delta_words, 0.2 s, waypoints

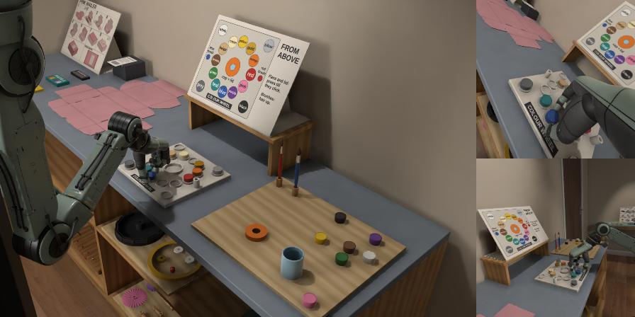R -252 792 1233, 2 100 4, 36 -4 93, 22, tips 19 28 149, 20 84 150, 8 53 89, -13 48 80. Base. Camera 831, 1 51 86, 100 -2 0

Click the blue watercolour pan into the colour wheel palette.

R down 2 tipaway 0 close 5t500505500i500497500m500501499r500500500 B500500500
